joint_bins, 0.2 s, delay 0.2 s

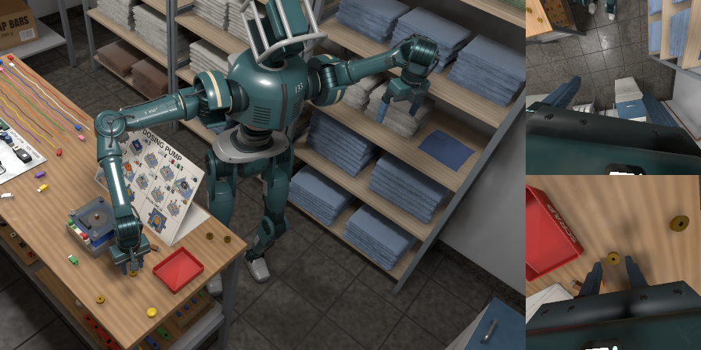R joints 77 87 -106 87 -89 61 -11, 346 -561 906, 0 0 -100, 18 -98 0, 41. L joints 141 41 -102 85 128 -115 48, 397 232 1390, 0 0 -100, 0 100 0, 110. Torso joints 496. Base. Camera 1167 -654 2206, -59 36 -72, 40 91 12

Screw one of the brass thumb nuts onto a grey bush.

124 124 126 124 130 122 127 95 128 128 128 128 128 128 128 255 128 128 128 128
